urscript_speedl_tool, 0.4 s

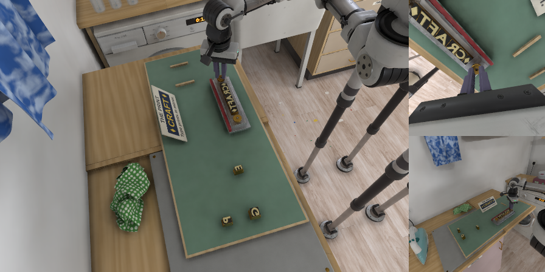R -1 683 676, 0 100 0, -96 0 26, 11. Base. Camera 1624, -7 84 53, 100 8 0

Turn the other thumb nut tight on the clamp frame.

speedl(in_tool([0.000, 0.000, 0.009, 0.00, 0.00, 0.00]), a=5)
rq_move(230)
set_base([0.000, 0.000, 0.000])
